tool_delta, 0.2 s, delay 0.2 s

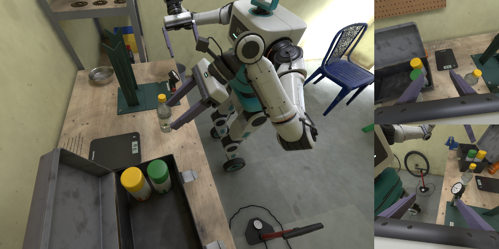R -3 434 774, 28 67 -69, -95 7 -31, 128. L -39 377 324, -68 72 -14, -20 0 98, 80. Camera 673, 1 80 60, 100 -1 0

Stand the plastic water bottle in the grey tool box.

R500500500 L475589467492502508500
